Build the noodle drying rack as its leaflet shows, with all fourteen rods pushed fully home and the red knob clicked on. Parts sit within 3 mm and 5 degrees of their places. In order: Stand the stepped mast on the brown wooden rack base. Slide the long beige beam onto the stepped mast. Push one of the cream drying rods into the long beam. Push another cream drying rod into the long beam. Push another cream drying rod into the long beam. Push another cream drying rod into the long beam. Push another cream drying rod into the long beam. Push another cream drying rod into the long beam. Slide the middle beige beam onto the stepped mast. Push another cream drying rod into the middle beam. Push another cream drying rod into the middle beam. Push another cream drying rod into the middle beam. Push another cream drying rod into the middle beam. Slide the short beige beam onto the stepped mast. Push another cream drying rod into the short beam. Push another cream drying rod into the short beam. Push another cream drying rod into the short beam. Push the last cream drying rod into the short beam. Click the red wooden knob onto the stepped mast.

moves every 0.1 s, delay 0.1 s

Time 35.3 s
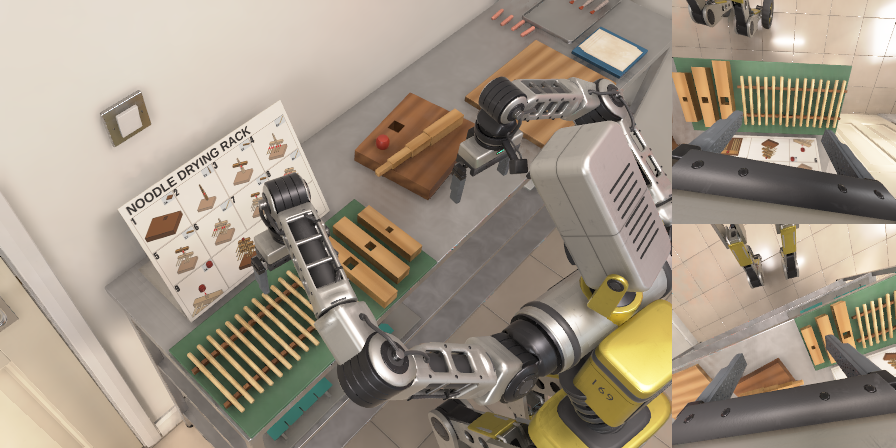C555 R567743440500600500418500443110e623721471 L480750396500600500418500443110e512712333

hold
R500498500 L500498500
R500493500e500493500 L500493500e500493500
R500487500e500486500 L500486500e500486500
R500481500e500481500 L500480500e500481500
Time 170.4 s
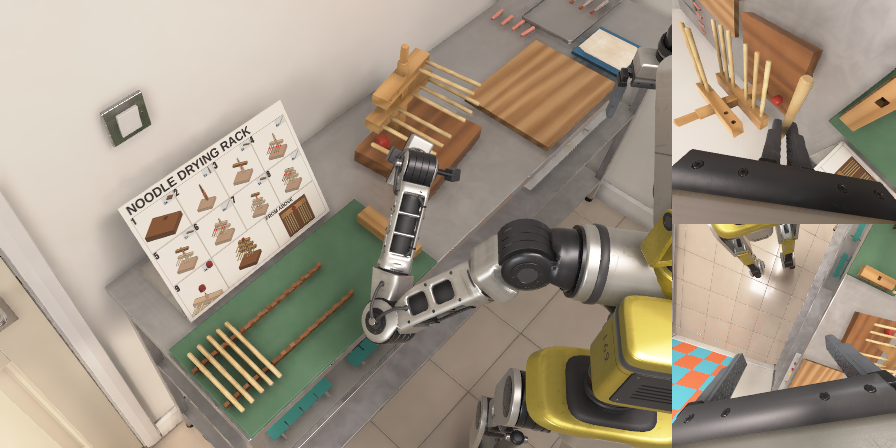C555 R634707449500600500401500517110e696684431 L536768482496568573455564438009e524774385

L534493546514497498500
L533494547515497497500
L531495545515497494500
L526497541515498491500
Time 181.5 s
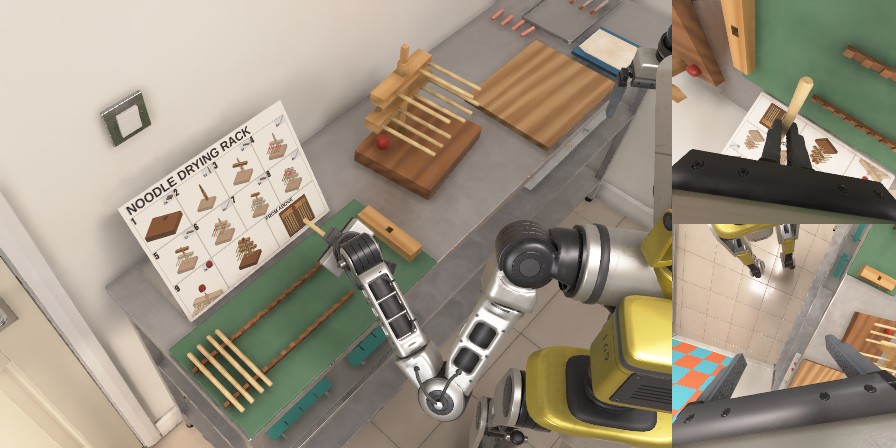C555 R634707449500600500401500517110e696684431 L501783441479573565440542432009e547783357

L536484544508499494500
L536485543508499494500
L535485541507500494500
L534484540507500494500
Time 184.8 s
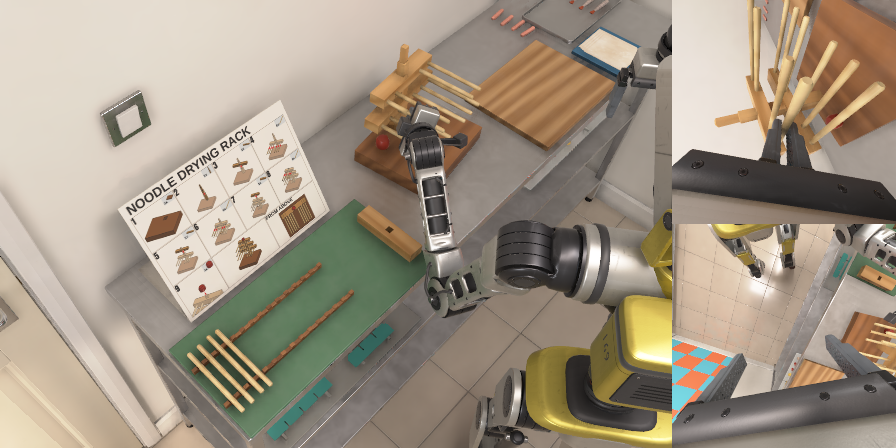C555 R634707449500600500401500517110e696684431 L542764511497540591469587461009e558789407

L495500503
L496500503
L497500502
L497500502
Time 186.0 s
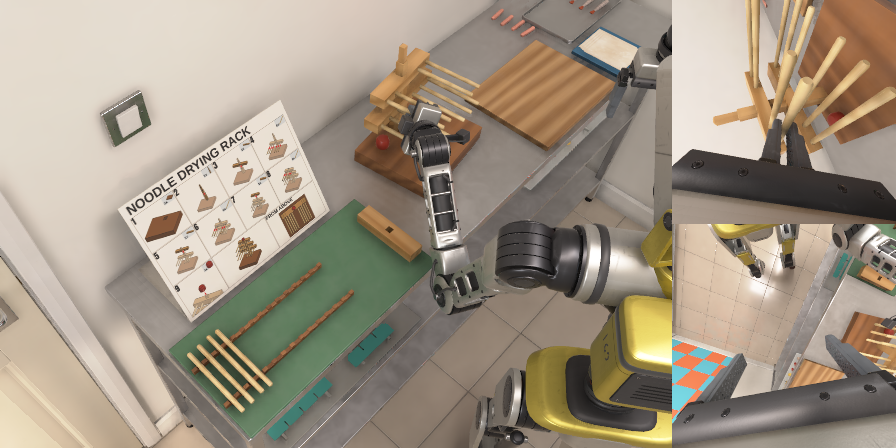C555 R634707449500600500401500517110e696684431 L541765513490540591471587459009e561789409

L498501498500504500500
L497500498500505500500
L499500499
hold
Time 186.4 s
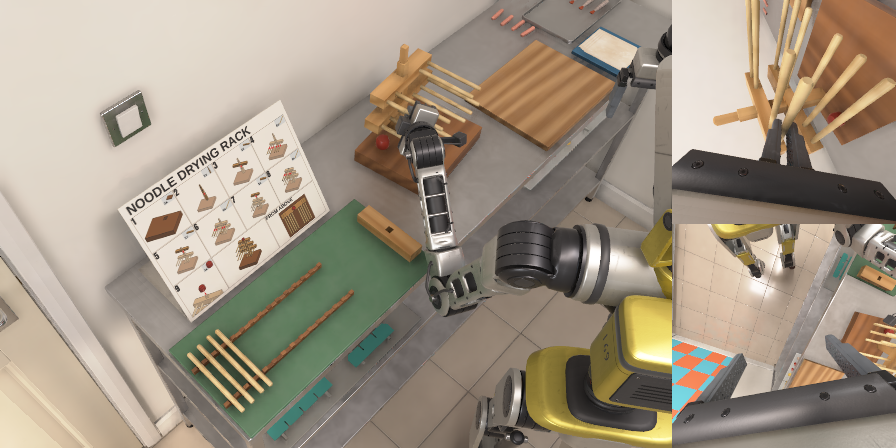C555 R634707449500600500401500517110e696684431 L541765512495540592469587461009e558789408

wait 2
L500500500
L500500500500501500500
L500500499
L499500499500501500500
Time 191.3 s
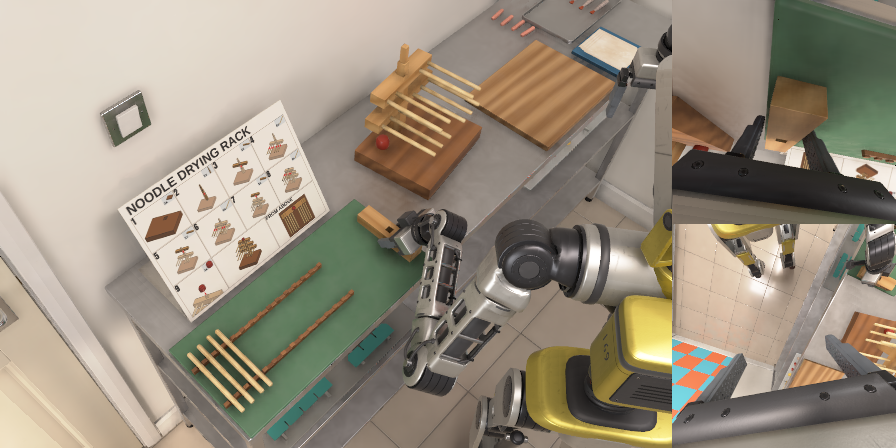C555 R634707449500600500401500517110e696684431 L530810458454577545430500429053e542783364

L500499500500500500460
L500500500500500501460
L500500500500500501460
L500500500500500500490
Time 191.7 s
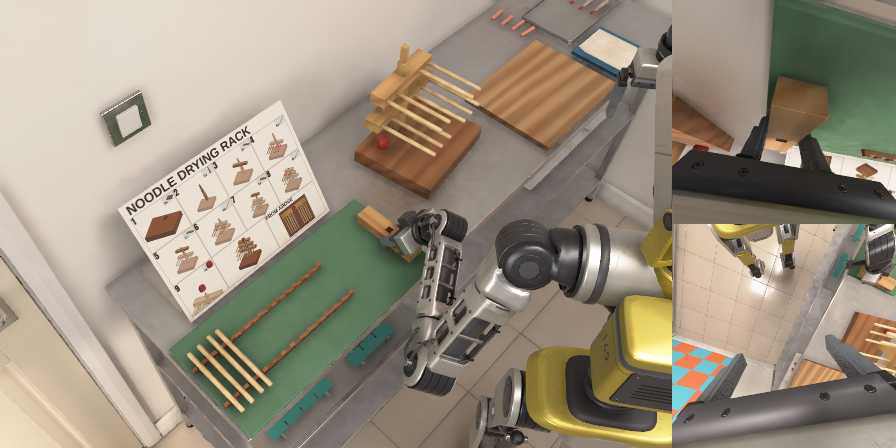C555 R634707449500600500401500517110e696684431 L530810458454576545430500429040e542783364

L500498500500500500490
L500487500500500500490
L501474502500501500500e491498509
L501462508500504500500e485497519
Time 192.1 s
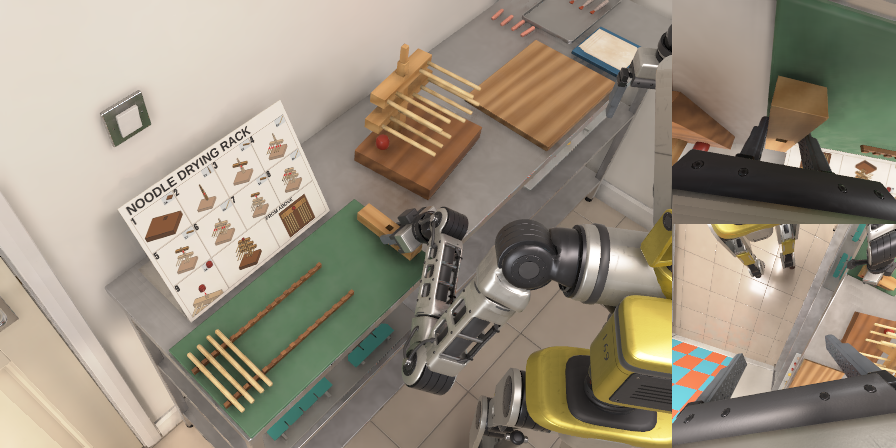C555 R634707449500600500401500517110e696684431 L530806458454577545430500429040e542783365

L500455516500508500500e481496528
L500453524500513500500e477493535
L499453530500516500500
L499452533500518500500
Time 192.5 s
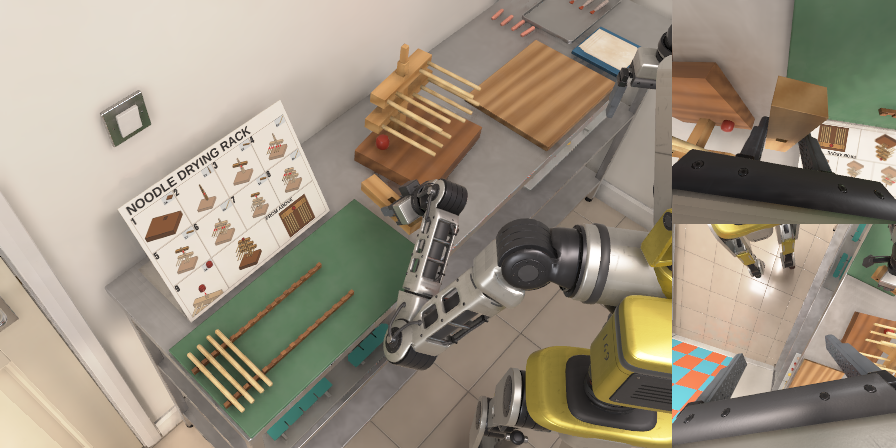C555 R634707449500600500401500517110e696684431 L530785468463577552418500442040e531780380

L500452533501518500500
L500453532501518500500
L501454532500518500500
L502454531500518500500e479469538
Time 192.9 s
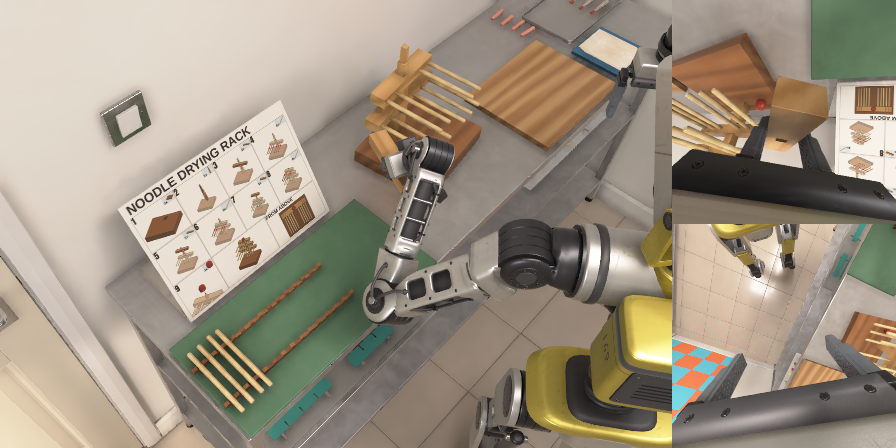C555 R634707449500600500401500517110e696684431 L530765482478577560406500466040e522771399

L503454531501518500500e474458530
L503454530501518500500e476455526
L502455530500519500500
L503458534501519500500
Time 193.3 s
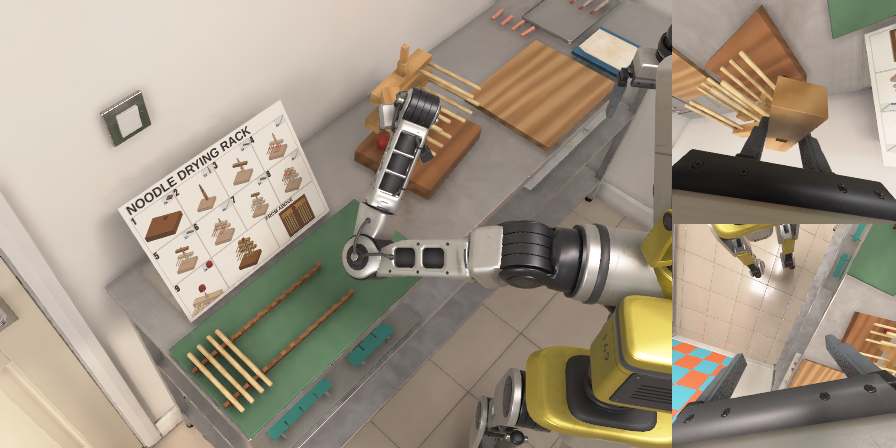C555 R634707449500600500401500517110e696684431 L531748493493577563401500489040e515758409

L503462537501519500500
L504469539501519500500
L505476540501519500500
L507485543501519500500
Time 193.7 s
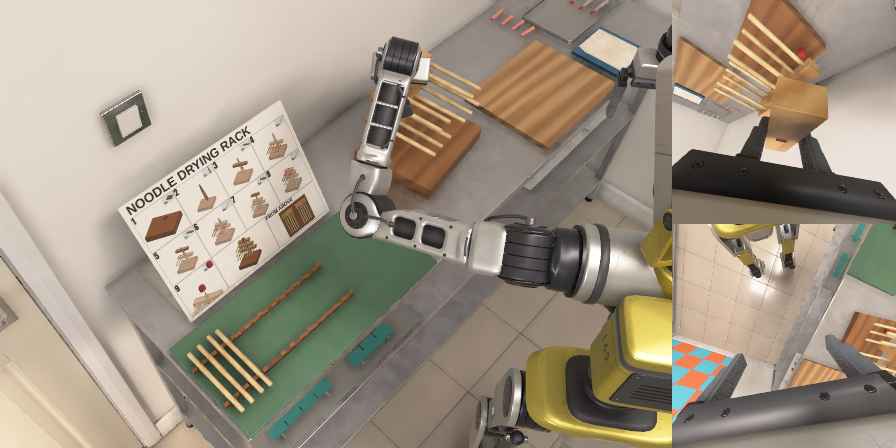C555 R634707449500600500401500517110e696684431 L532733508511577563402500518040e513742422

L508492544501519500500
L508497545500519500500
L507500545500518500500
L508504541501516500500
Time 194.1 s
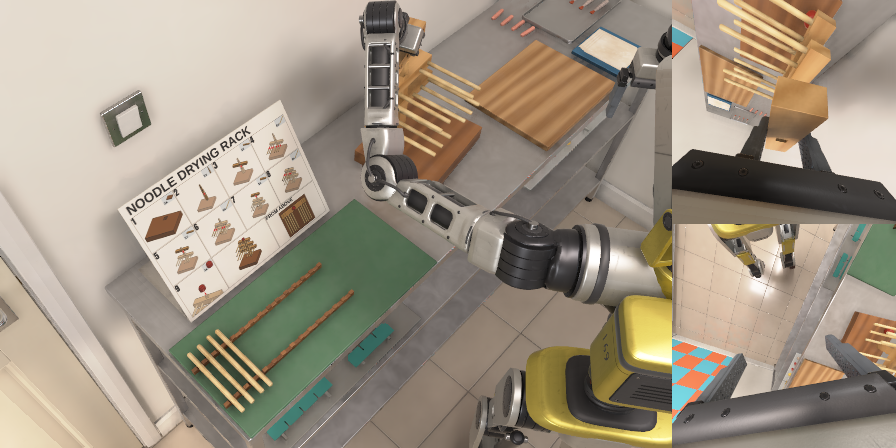C555 R634707449500600500401500517110e696684431 L535729529531577556412501548040e527731442

L507508534501514501500
L505513521501508501500
L503516509500503501500
L501513502
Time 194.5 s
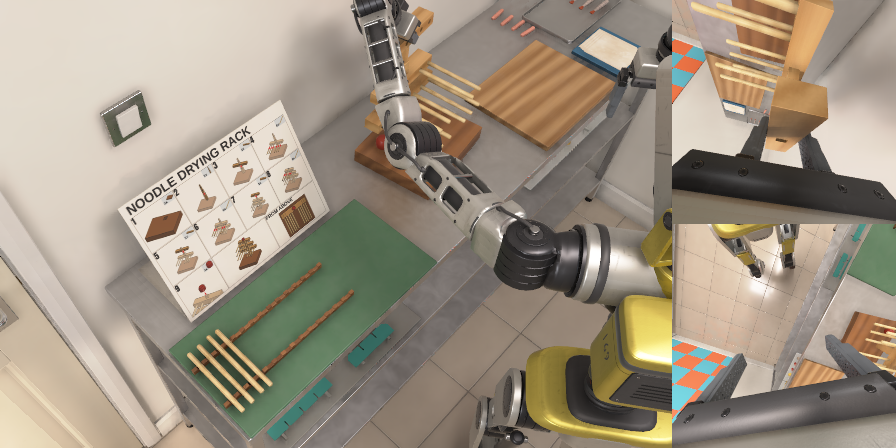C555 R634707449500600500401500517110e696684431 L537733538538576552419500559040e534723448

hold
hold
hold
hold
L501501500
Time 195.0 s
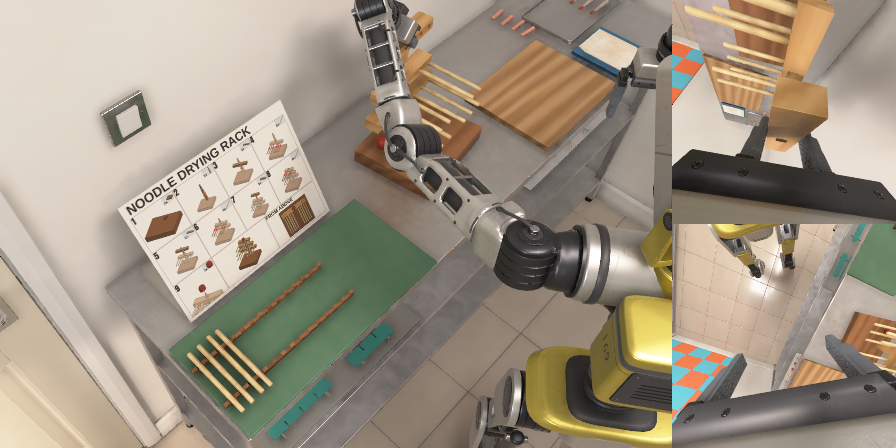C555 R634707449500600500401500517110e696684431 L537735538538577552419500559040e534725448

L501501500
hold
hold
L500501500
L499503500501500500500
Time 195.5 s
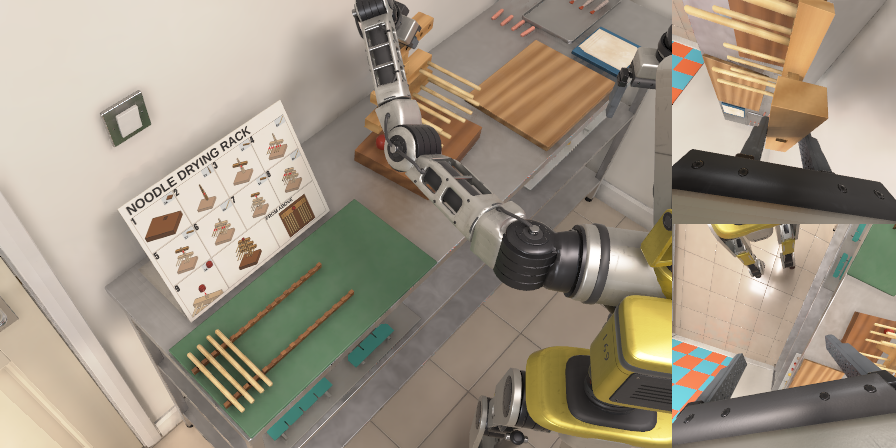C555 R634707449500600500401500517110e696684431 L537735538538577551419500559040e534725448

L499505500
L499506500
L500505500
L501505500
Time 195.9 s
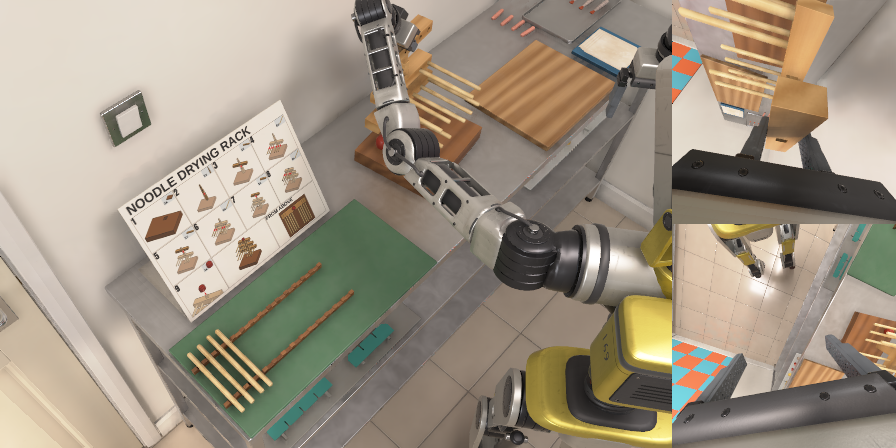C555 R634707449500600500401500517110e696684431 L537738539538577552419500559040e533727447

L500505500
L500505501
L500504500
hold
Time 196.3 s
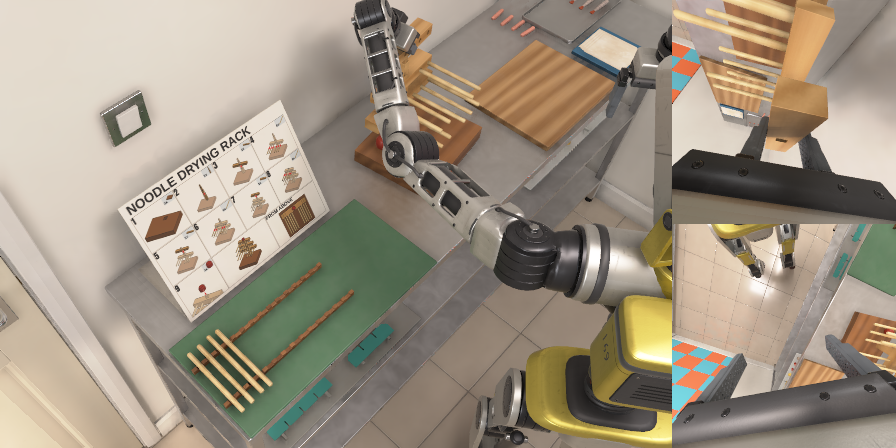C555 R634707449500600500401500517110e696684431 L537740539538577552419500559040e533728447

L500500500
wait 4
L500499500
hold
hold
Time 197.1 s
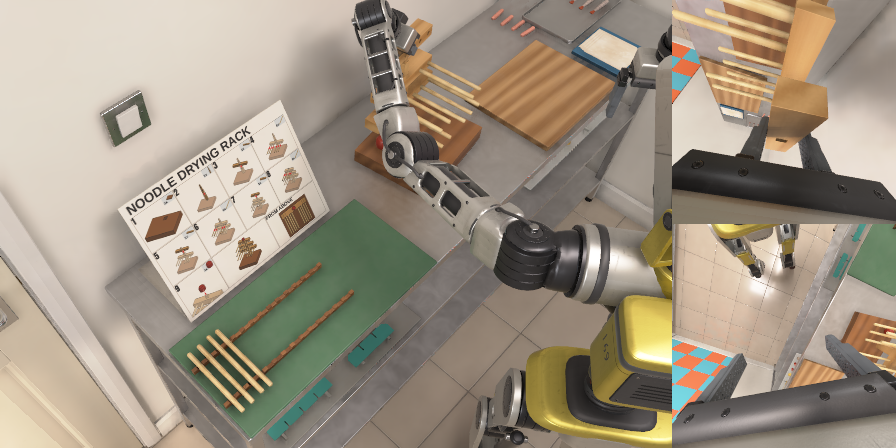C555 R634707449500600500401500517110e696684431 L537740539538577552419500559040e533729447

hold
L500509500500501499500
L500519500
L500522500
L500517499500500500515
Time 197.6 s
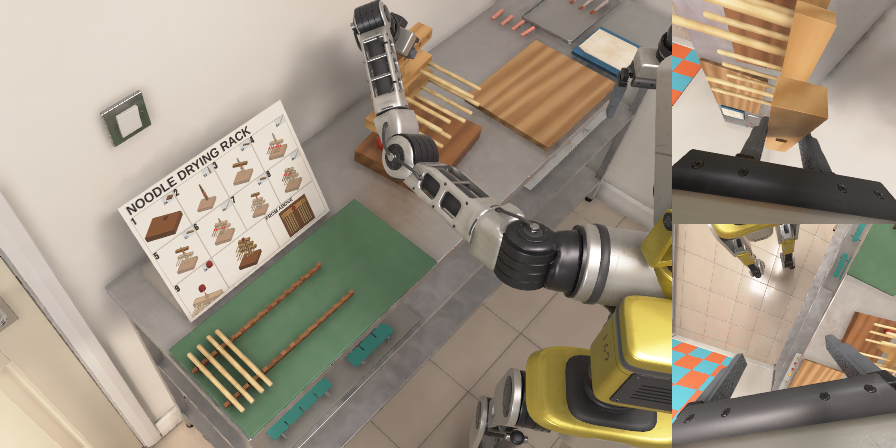C555 R634707449500600500401500517110e696684431 L537744539539576552420500560040e533731447

L500509499500500500514
hold
hold
L499499499
L495490493
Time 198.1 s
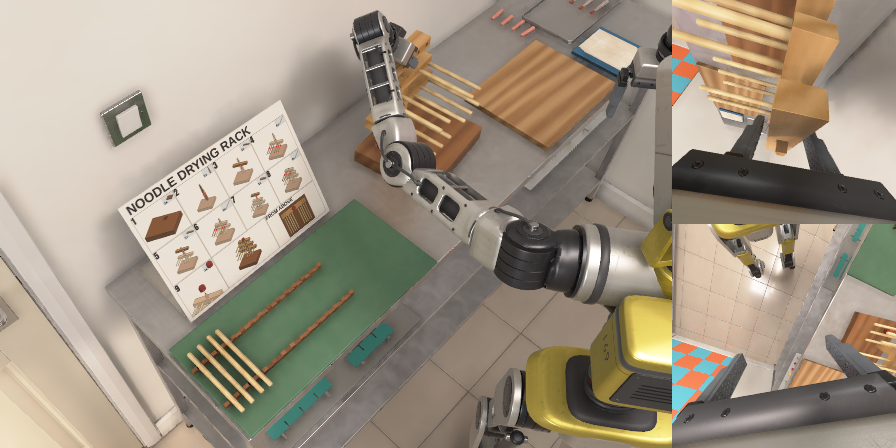C555 R634707449500600500401500517110e696684431 L537749539539576552420500560054e532734445

L490481485500499500500
L482478475500497500500
L475482467499495500500
L470492460499491500500
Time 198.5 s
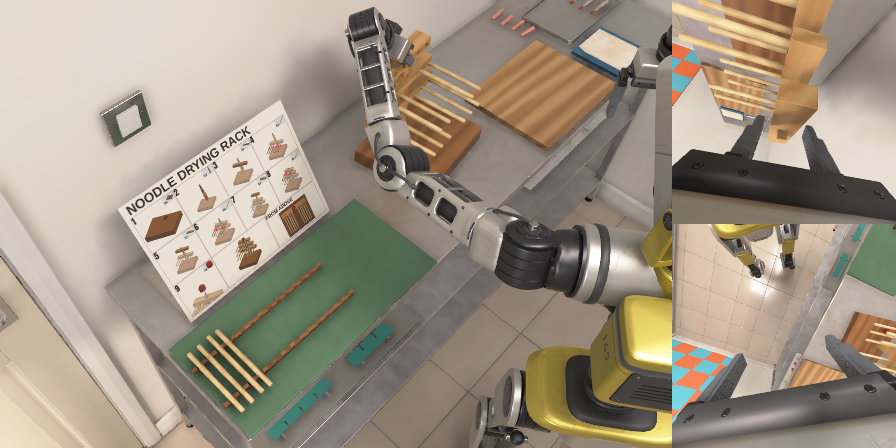C555 R634707449500600500401500517110e696684431 L531741531537576553418500557054e525735439

L469502456499488499500
L473509457499488499500
L477512460499489500500e477515457
L480514462499490500500e484516461
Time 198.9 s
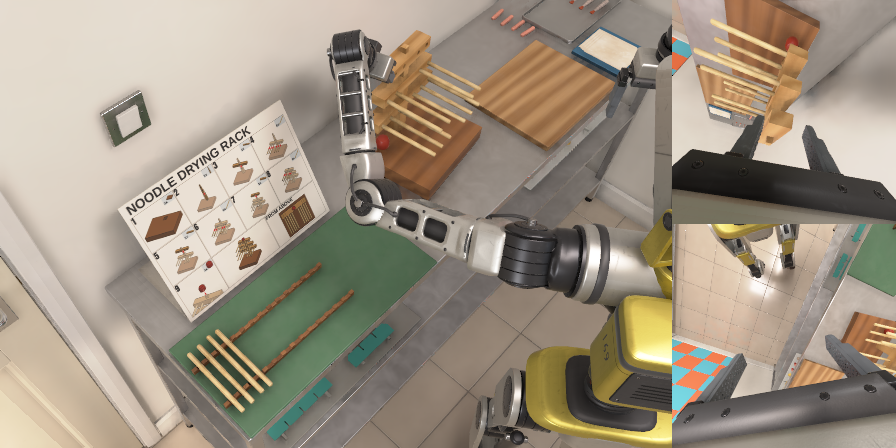C555 R634707449500600500401500517110e696684431 L520741515529577557410501545054e514740425

L481515463499490500500e490519464
L482515463498490500500
L479518460498489499500
L475520457499488499463
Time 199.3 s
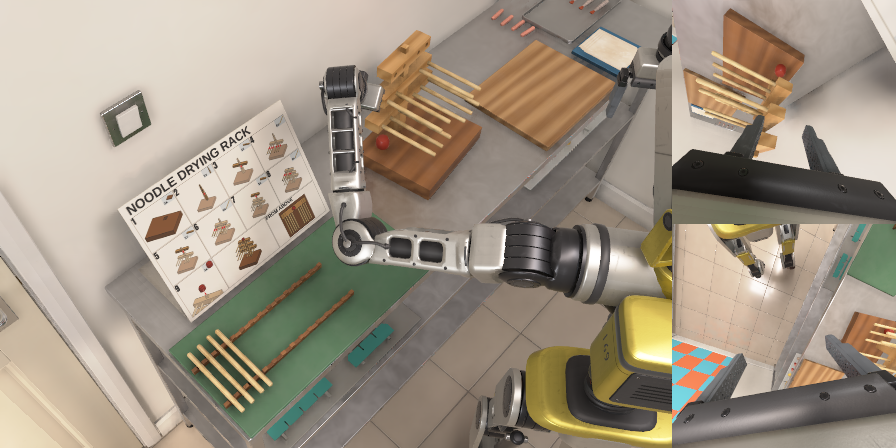C555 R634707449500600500401500517110e696684431 L512747499520577560405501531054e510748409

L473523453499487500500
L472523452498486500500
L473523451498486500500e513526466
L474523451498486500500e511520461
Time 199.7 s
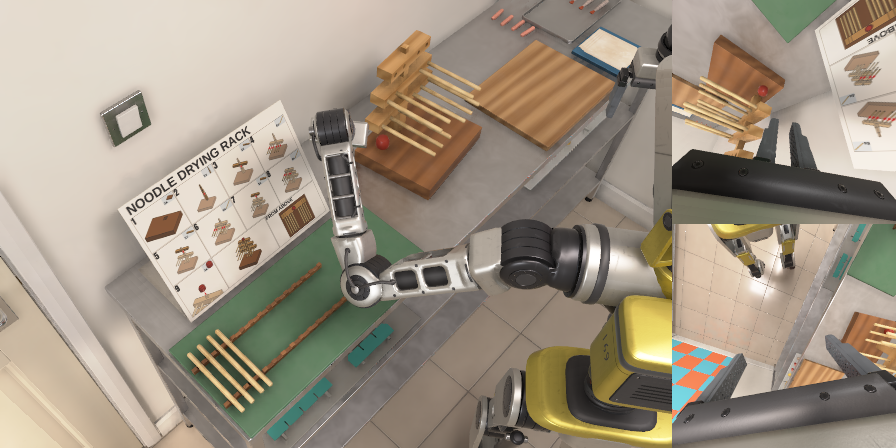C555 R634707449500600500401500517110e696684431 L502755480509578562401502513017e514762397

L475523450498486500500e513517461
L475522450498487500500e513512459
L474521451498487500500e514510461
L472521451498486500500e517511467
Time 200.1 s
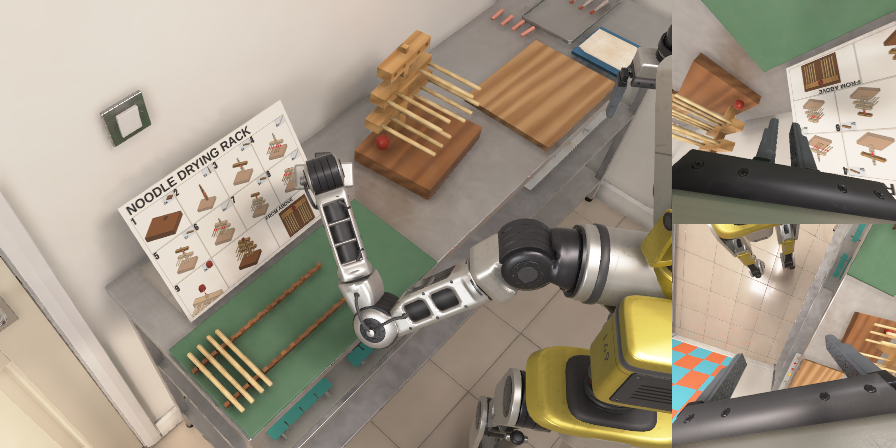C555 R634707449500600500401500517110e696684431 L490765457496579561400502491017e521771376

L473521452499486500500
L474521452499487500500
L475521451499487500500
L475521450498487499500
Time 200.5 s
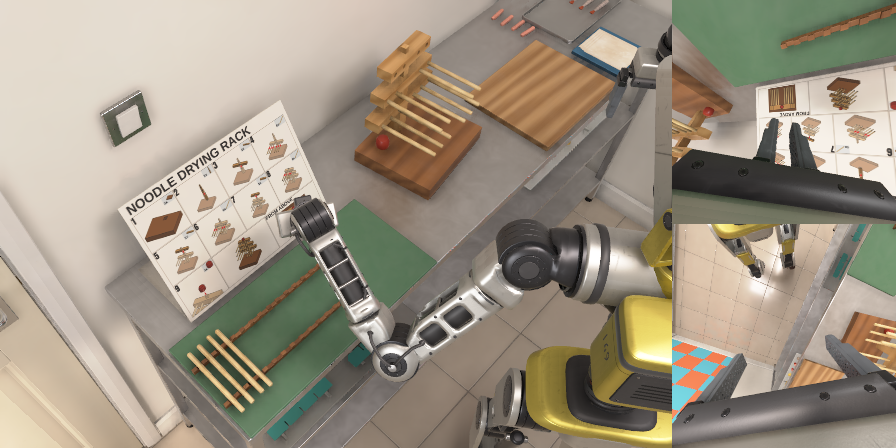C555 R634707449500600500401500517110e696684431 L480773439485580559404502474017e528775367

L476520452498487500500
L475520453499486500500
L476520453499486500500
L476520453499487500500
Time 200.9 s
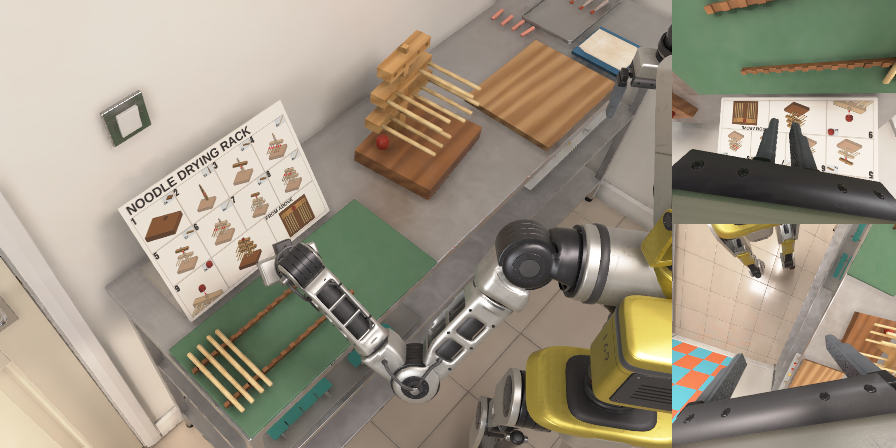C555 R634707449500600500401500517110e696684431 L469781418475581553411501455017e535777359

L476520452499487500500
L476521452499487500500
L476522452498487500500
L476522455498487500500
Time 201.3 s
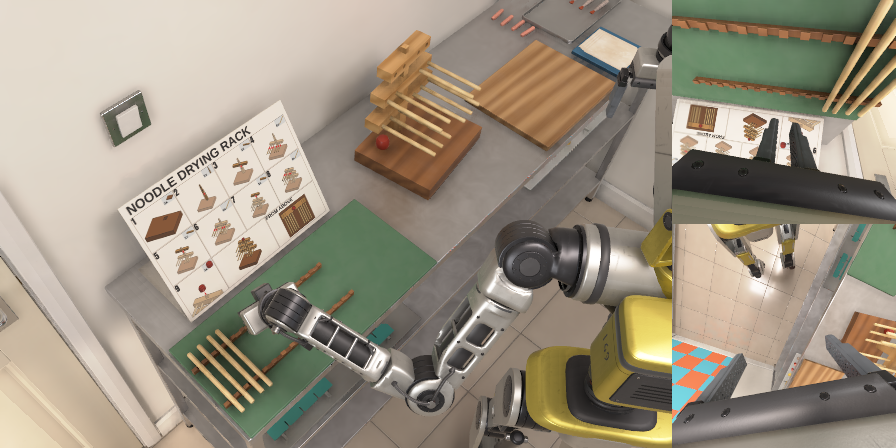C555 R634707449500600500401500517110e696684431 L457791395464581546422501437017e540777352

L483523467499491500500
L492523482500495501500
L497515493
L499506498
